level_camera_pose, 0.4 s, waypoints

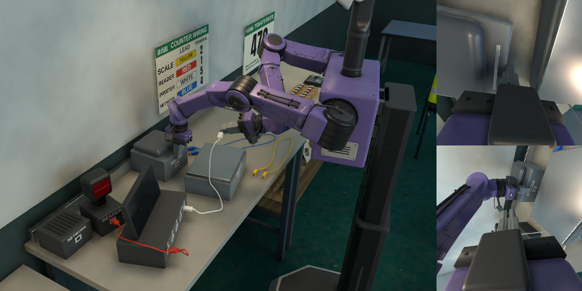R 30 737 1325, -88 34 33, 42 88 21, 3. L -149 900 1402, -6 100 3, 87 7 -49, 0. Base. Camera 992, 1 52 85, 100 -1 0
R507684581412534533542588521003 L463725600494600503587507451000 B500500500

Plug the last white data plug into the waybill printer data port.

R508684581412534533542588521000 L464709600493600504587508451000
